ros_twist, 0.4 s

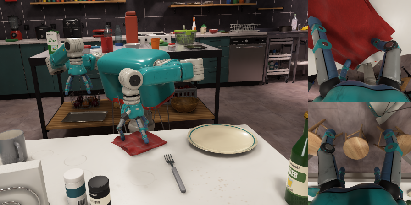R 447 9 102, 0 0 -100, 0 100 0, 126, tips 0 -73 123, 72 0 123, 0 72 123, -72 0 123. L 541 451 13, 0 -1 -100, 95 -30 1, 70, tips 0 42 123, 93 0 111, 0 -42 123, -95 0 110. Camera 1182 1079 426, -74 -60 -31, -62 78 -3

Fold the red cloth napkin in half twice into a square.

right_twist: {linear: {x: 0.000, y: 0.000, z: 0.000}, angular: {x: 0.00, y: 0.00, z: 0.00}}
right_gripper: {position: 0.126}
right_thumb: {thumb_x: 0.000, thumb_y: 0.000, thumb_z: 0.000}
right_index: {index_x: 0.000, index_y: 0.000, index_z: 0.000}
right_middle: {middle_x: 0.000, middle_y: 0.000, middle_z: 0.000}
right_ring: {ring_x: 0.000, ring_y: 0.000, ring_z: 0.000}
left_twist: {linear: {x: -0.005, y: 0.000, z: 0.048}, angular: {x: 0.00, y: 0.00, z: 0.00}}
left_gripper: {position: 0.060}
left_thumb: {thumb_x: 0.000, thumb_y: -0.012, thumb_z: 0.000}
left_index: {index_x: 0.000, index_y: 0.000, index_z: 0.000}
left_middle: {middle_x: 0.000, middle_y: 0.013, middle_z: -0.001}
left_ring: {ring_x: 0.000, ring_y: 0.000, ring_z: 0.000}
